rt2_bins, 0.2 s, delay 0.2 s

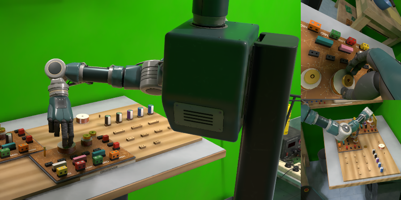R 521 -197 61, 0 0 -100, -59 81 0, 34, tips 15 22 125, 24 71 125, 6 71 125, -10 40 66, -22 39 59. Base. Camera -150 931 705, 31 -88 -36, -94 -35 4

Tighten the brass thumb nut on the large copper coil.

0 128 128 128 128 128 131 164 128 128 128 128 128 128 128 128 128 128 128 128 128 128 128 128 128 128
